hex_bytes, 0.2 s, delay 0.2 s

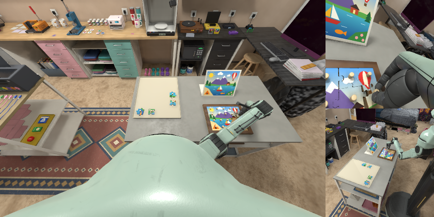R 590 722 420, 0 100 1, 67 -1 74, 0, tips 20 43 148, 22 68 150, 8 54 76, -14 52 68. Base. Head 0 57. Camera 774, -1 84 54, 100 1 0

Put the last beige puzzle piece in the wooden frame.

7FC7F580B7E9800889FFF800800800800800800800800800800800800800800800800800
